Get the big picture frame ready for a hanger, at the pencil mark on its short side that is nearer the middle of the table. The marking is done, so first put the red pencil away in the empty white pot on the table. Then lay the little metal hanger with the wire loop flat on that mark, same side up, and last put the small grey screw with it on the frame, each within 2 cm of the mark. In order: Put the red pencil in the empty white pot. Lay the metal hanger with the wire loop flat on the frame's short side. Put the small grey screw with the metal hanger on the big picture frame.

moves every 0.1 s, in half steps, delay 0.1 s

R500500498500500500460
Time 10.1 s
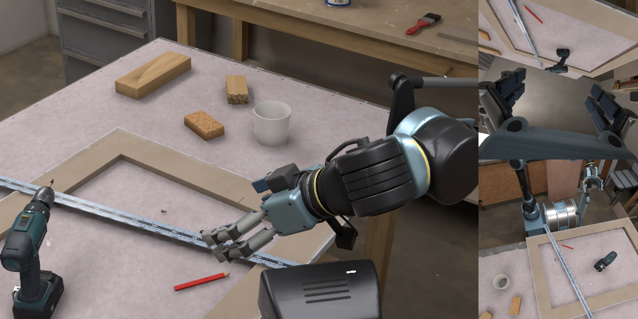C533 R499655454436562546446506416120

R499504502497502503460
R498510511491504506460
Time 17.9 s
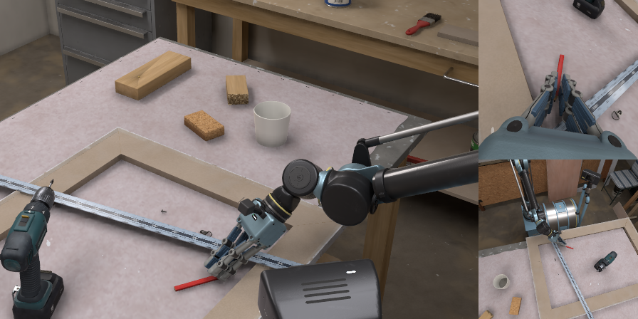C533 R492745533432569473463499593010

R505436523509500502500
R507426531513500503500
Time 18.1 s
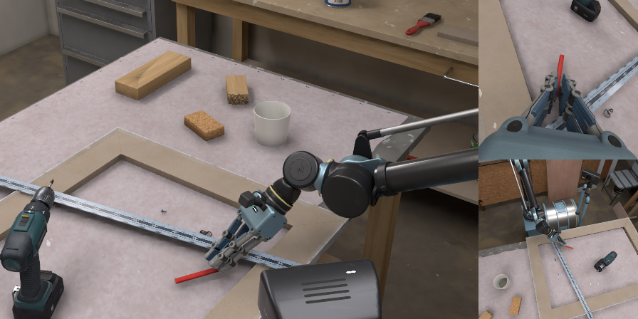C533 R493738536432569475462496593010

R509422549522500505500
R513428567530502505500
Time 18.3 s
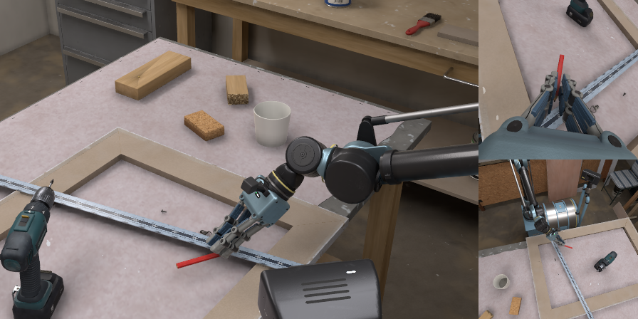C533 R494732540431569479462490592010

R516444576534502504500
R518462578538502504500
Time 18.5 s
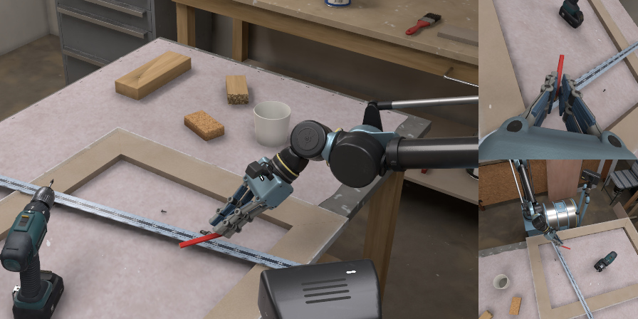C533 R496725550430570489463477590010

R517474580539502501500
R518478578540502497500
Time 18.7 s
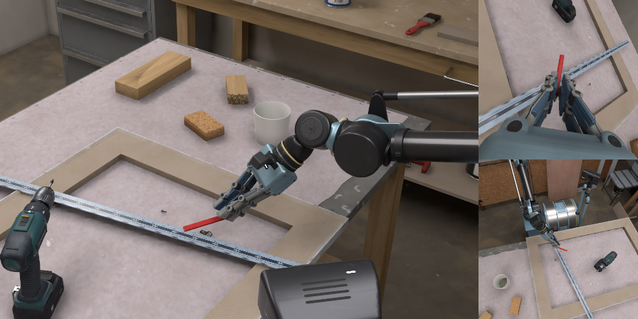C533 R498722558430571499463465586010

R519482580541500492500
R519482580541500490500
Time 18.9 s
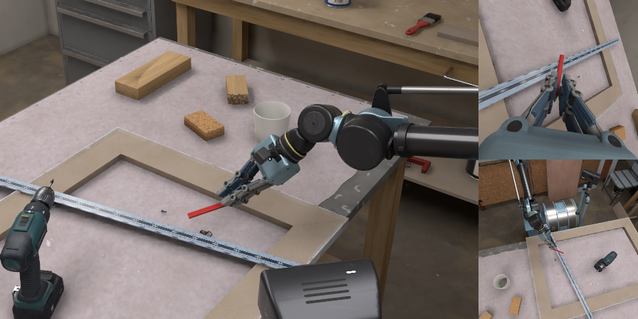C533 R499721564431572506462457582010

R519480582539500489500
R519480582538502487500
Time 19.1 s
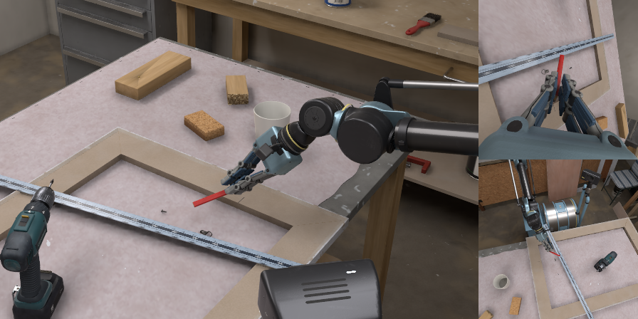C533 R501719572434573516460448575010

R519480582538500485500
R519480580537500481500
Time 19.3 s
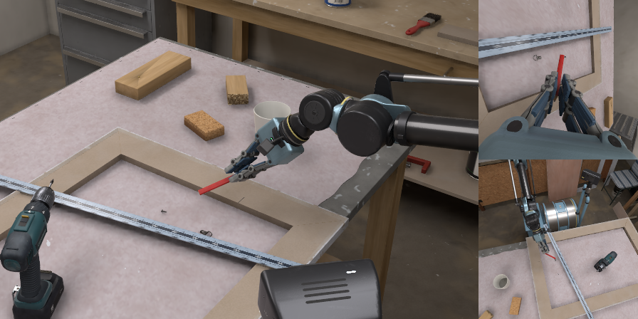C533 R504717581437574525457440568010

R519478582534500478500
R520478584531500476500
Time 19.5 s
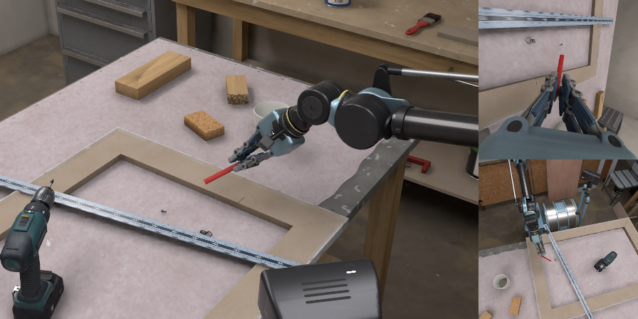C533 R506715589442575533453436561010

R520480586531500474500
R521480583529498473500
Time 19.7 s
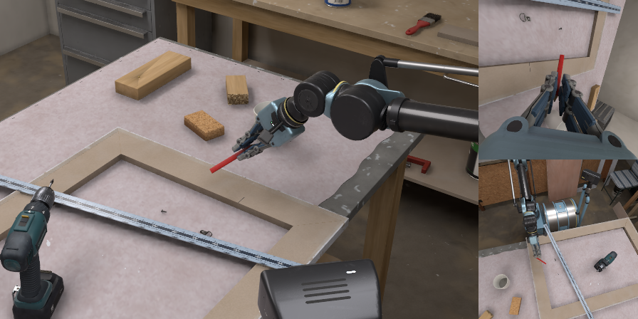C533 R508712600450576542445435552010

R520478584526498469500
R520478586523498468500
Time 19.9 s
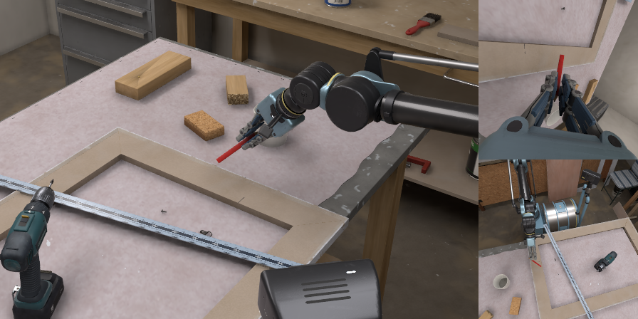C533 R510711606456576547440436547010

R520478588523498466500
R522480587520498464500
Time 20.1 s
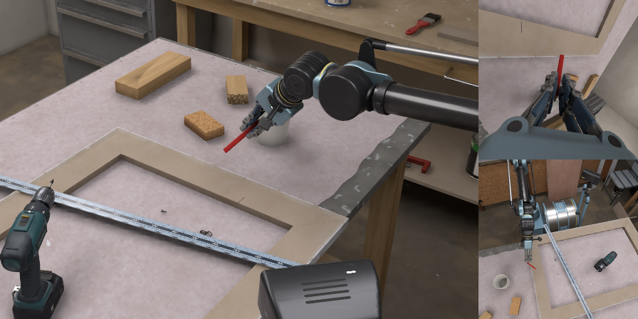C533 R512708615464577552432440542010

R522478587516498463500
R522478587514498462500
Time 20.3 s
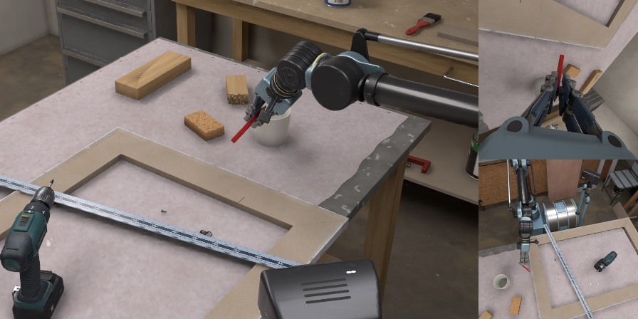C533 R515706624473578556425447538010

R522478587510496463500
R521478590507496461500
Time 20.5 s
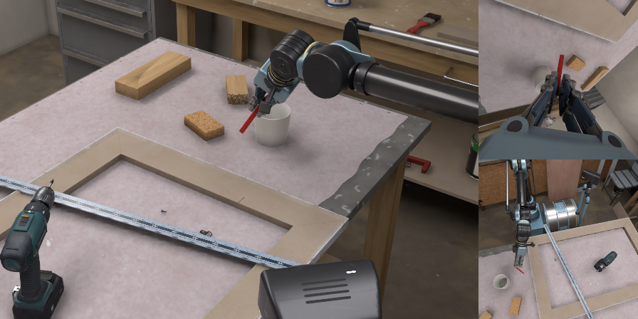C533 R517704633482579558418456535010

R523476591505496460500
R521476590503496460500
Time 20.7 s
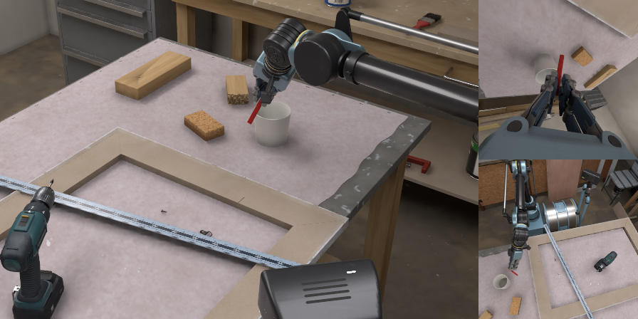C533 R520701645495580559411470533010

R523478589499494461500
R523480589495494462500
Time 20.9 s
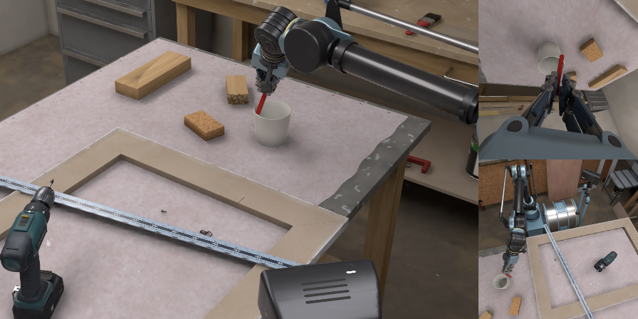C533 R523699654504581558407482531010

R520490577495496468500
R516500560494496475500
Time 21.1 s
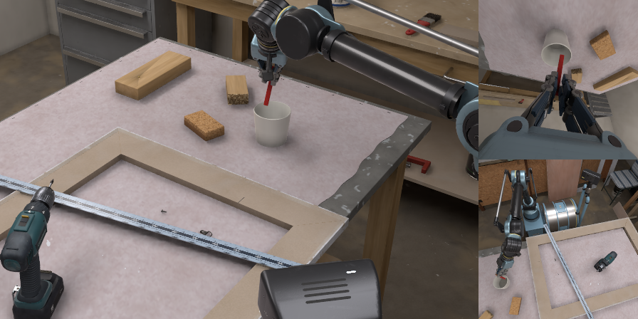C533 R524698660510582557405491530010

R509510539496498482500
R505510523497498488500
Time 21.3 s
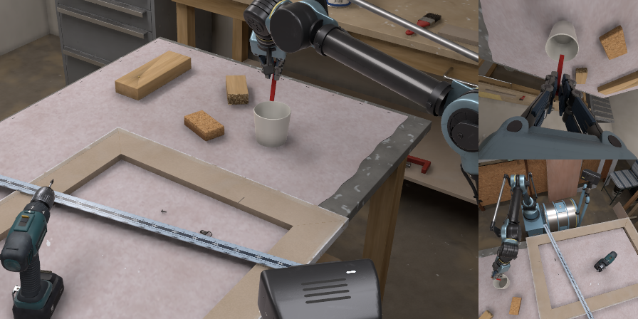C533 R526699665515582555404498529010

R502508510
R501502504
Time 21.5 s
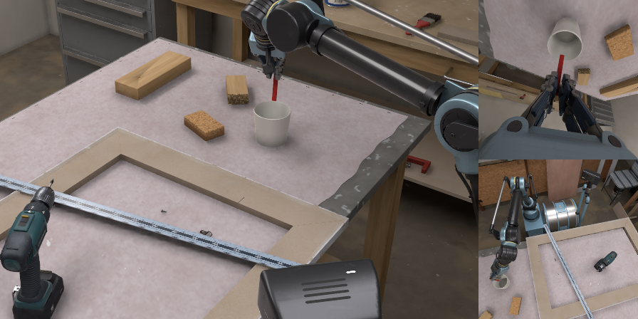C533 R526700666516582555404500529010

R498500500
hold
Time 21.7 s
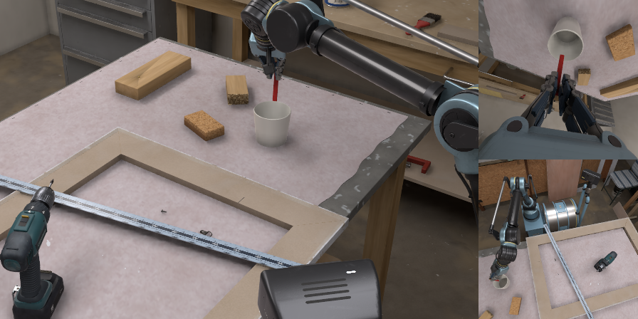C533 R526700666516582555404500529010

hold
hold
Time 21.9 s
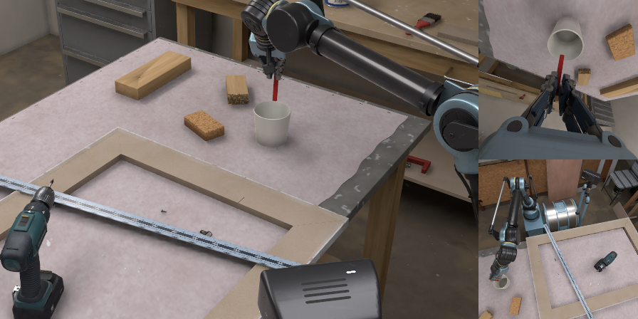C533 R526700666516582555404500529010

hold
hold
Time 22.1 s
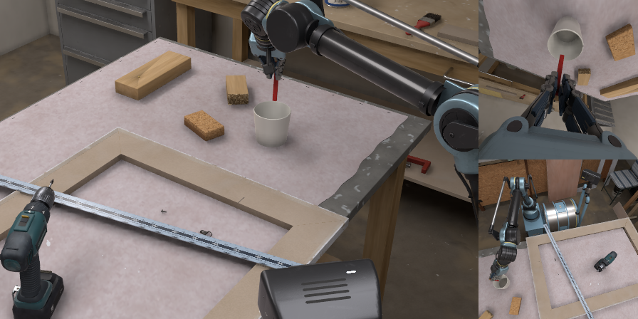C533 R526700666516582555404500529010

R497498497
hold
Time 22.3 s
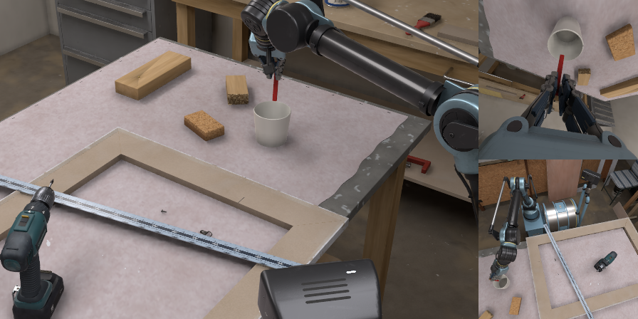C533 R526700666516582555404500529010

hold
hold
R495512497500500498500
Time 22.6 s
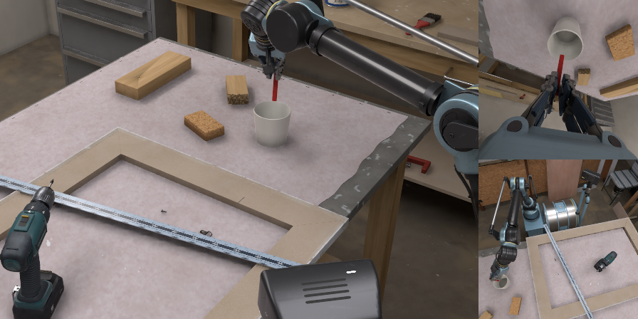C533 R526700666516582555404500529010

R493528497
R493546497
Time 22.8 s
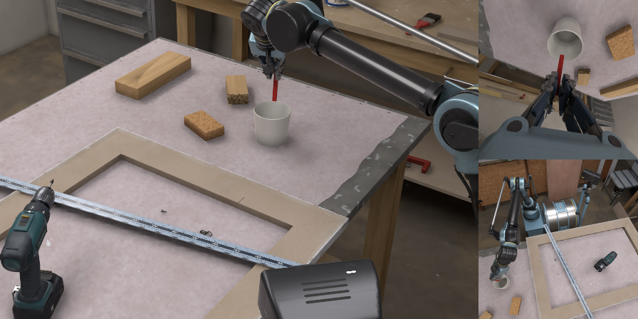C533 R526702666517582555404500529010

R497558497
R497570497
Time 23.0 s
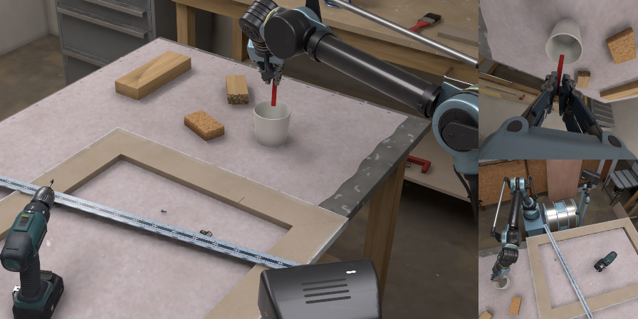C533 R525709666517582555404500529010

R497574497
R497568497
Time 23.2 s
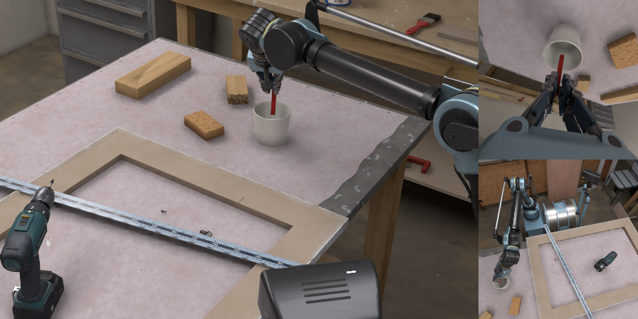C533 R525717666517581556404500529010

R499556496
R500542498
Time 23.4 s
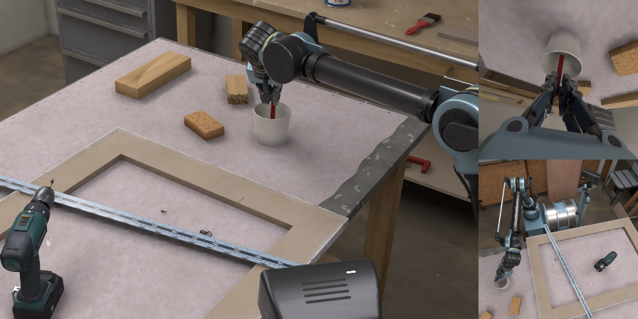C533 R525722666517581555404500529010

R500530498
R498518499
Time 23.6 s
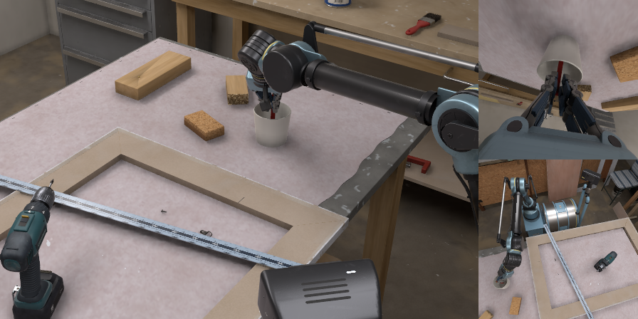C533 R525726666517582555404500529010

R499510496500500500514
R500504498500500500512
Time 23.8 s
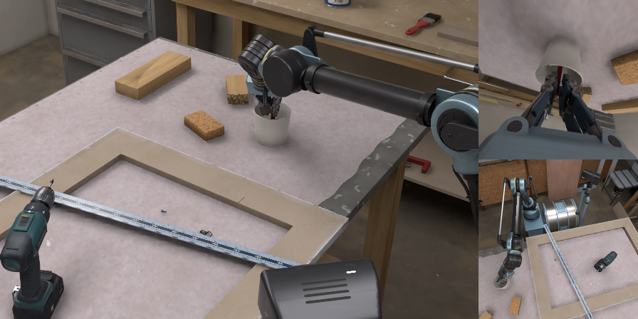C533 R525728666517582555404501529011

R500502498
R498500499
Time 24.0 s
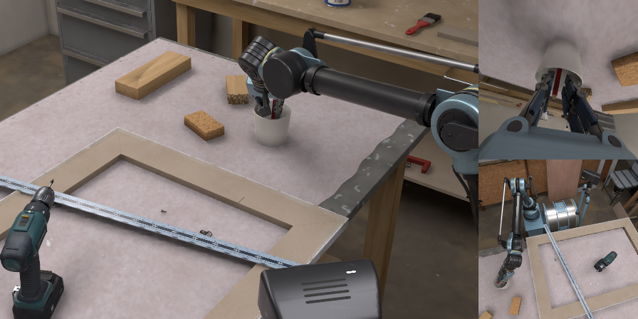C533 R525728666517582555404500529023

hold
hold
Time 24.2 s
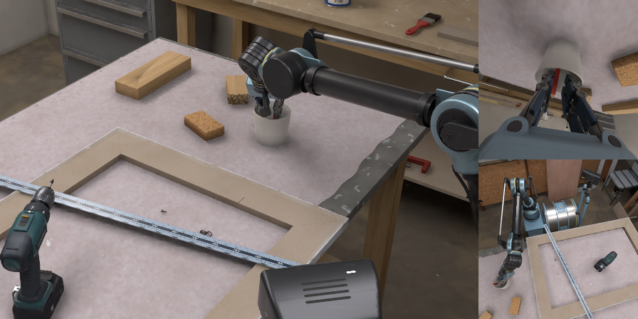C533 R525728666517582555404500529023

hold
hold
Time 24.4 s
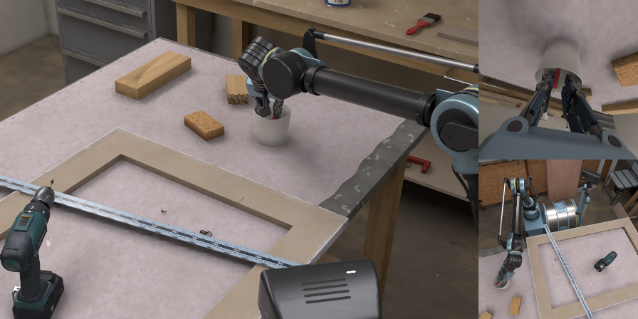C533 R525728666517582555404500529023

hold
R496480491500502502500
R494460481501504506500
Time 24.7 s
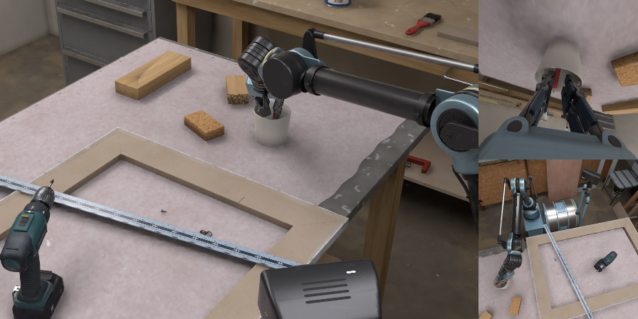C533 R525728666517582555404500529023

R488438468505508511500
R482434457508512517500
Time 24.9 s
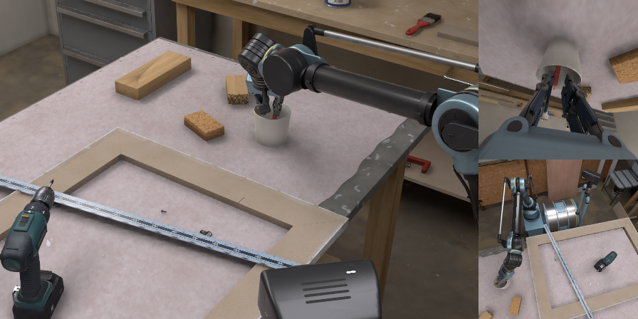C533 R524723664516582555405498531023

R477446444509516522500
R475470438511520528500
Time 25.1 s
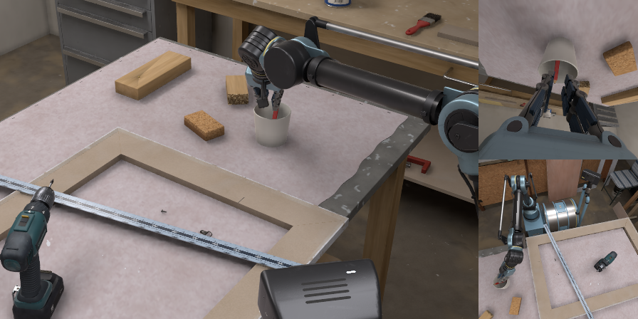C533 R522715658512581557408488536023

R475492436509522531500
R474504434508520533500
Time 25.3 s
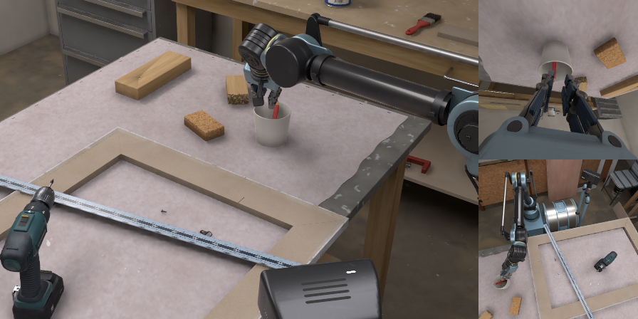C533 R520714653509580559411480541023

R475510436506520534500
R475510436506520534500
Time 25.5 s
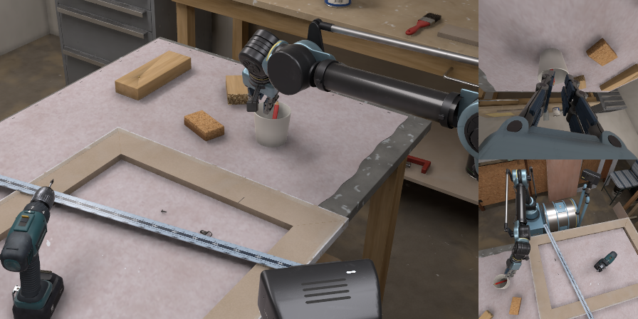C533 R518715646504580561417469547023

R475510438503520532500
R475508438501520533500
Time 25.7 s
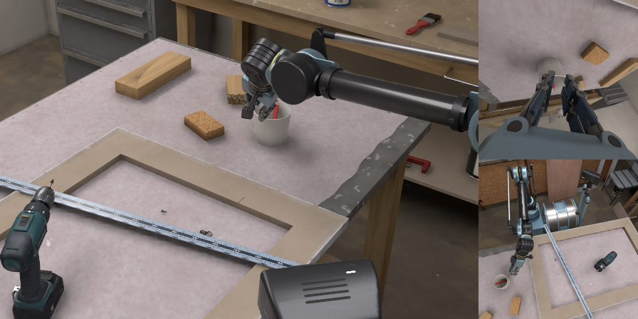C533 R515716640499578562425458552023

R477508438500520535500
R475510438500518535500
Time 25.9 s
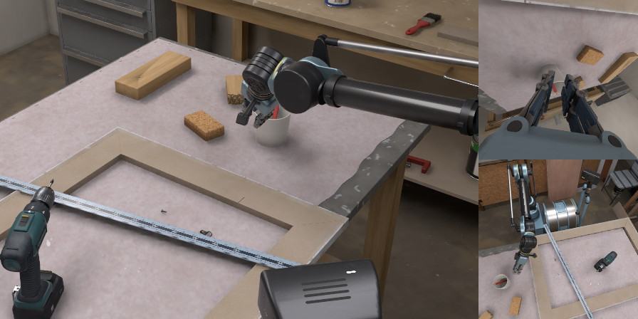C533 R513717634495578563435450557023

R477510438498518535500
R475510438496518534500
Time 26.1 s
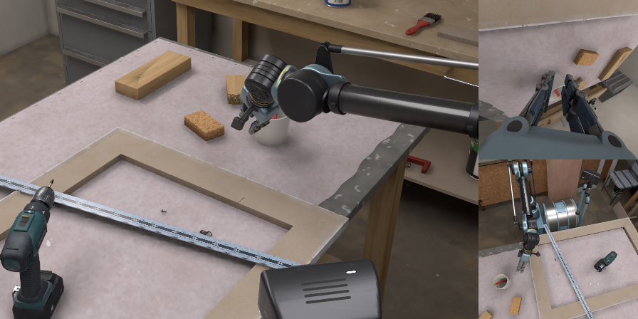C533 R511718628489577563445442561023

R475508438494518534500
R475508438494518534500
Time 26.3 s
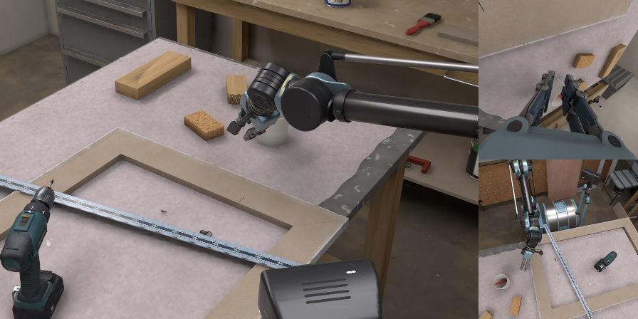C533 R508719622484576563457437565023

R475508438492518535500
R477510438489518533500
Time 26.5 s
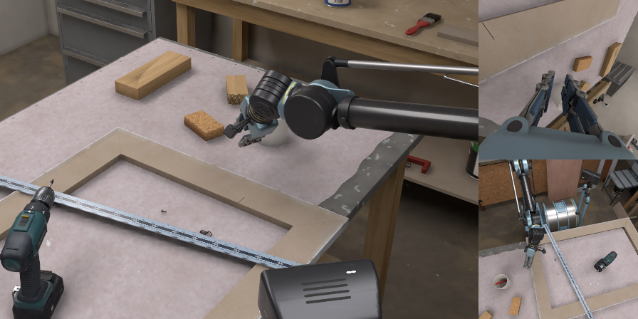C533 R506720615479575563469434569023

R476510440489516533500
R476510440489516533500
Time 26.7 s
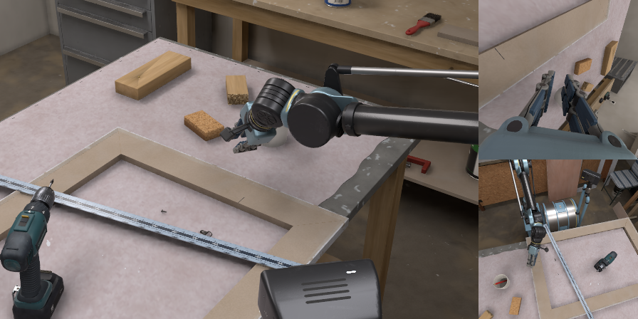C533 R503721608472574561485434573023

R476508440487516534500
R477510438485516532500
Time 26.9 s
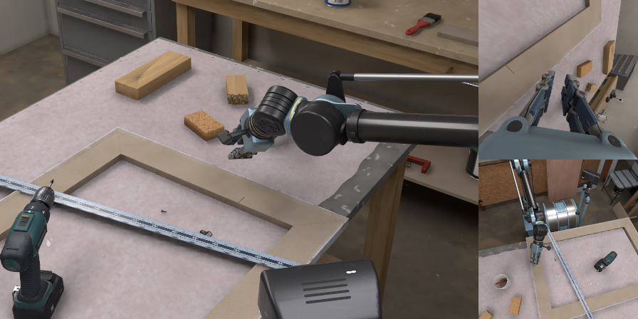C533 R501722602467573560497436577023

R478508439483516533500
R476510440481514533500
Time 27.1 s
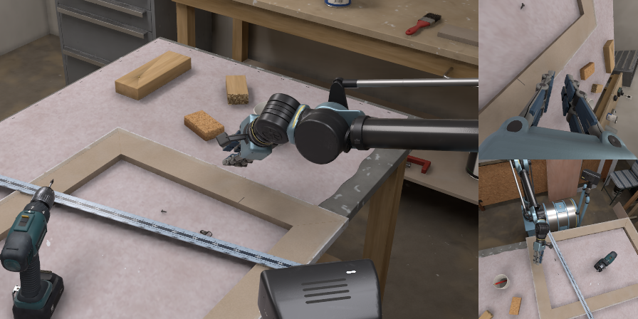C533 R499723597463572558506439579023

R476510440481514531500
R478510439480514529500
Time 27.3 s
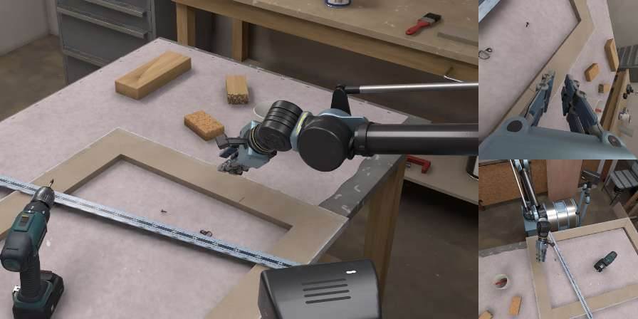C533 R497724592458572556517446582023

R476508440478514530500
R478510441478514530500
